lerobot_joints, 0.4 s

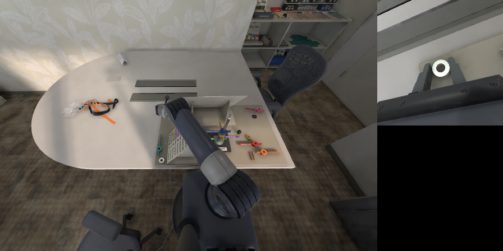R joints -34 87 41 -70 29 -84, 734 326 29, 74 -5 -67, -8 -100 -1, 35. Torso joints 545. Base. Head 0 56. Camera 13 155 818, 56 0 -83, 0 -100 0
{"j1.pos": -33.6, "j2.pos": 86.9, "j3.pos": 41.0, "j4.pos": -70.5, "j5.pos": 28.9, "j6.pos": -84.4, "grip.pos": 31, "t1.pos": 544.5, "forward.pos": 0.0, "left.pos": 0.0, "turn_left.pos": 0.0, "pan.pos": -0.1, "tilt.pos": 56.1}

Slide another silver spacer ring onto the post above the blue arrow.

{"j1.pos": -33.6, "j2.pos": 87.0, "j3.pos": 40.8, "j4.pos": -69.8, "j5.pos": 29.1, "j6.pos": -85.1, "grip.pos": 0, "t1.pos": 544.5, "forward.pos": 0.0, "left.pos": 0.0, "turn_left.pos": 0.0, "pan.pos": -0.1, "tilt.pos": 56.1}
